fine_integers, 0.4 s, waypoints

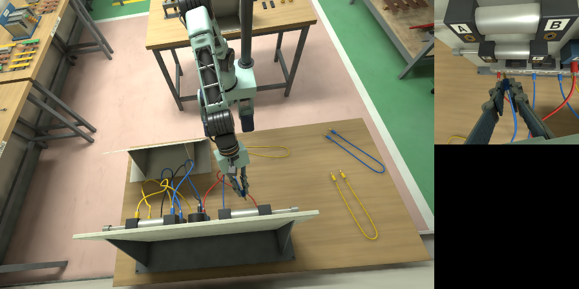R 635 13 238, 48 14 -87, 29 -96 0, 13. Base. Camera 819 -11 967, -46 -6 -89, 8 99 -11
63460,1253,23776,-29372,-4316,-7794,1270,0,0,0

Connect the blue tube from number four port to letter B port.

64351,-3820,29647,-30227,-1092,-7978,0,-28,4,-2
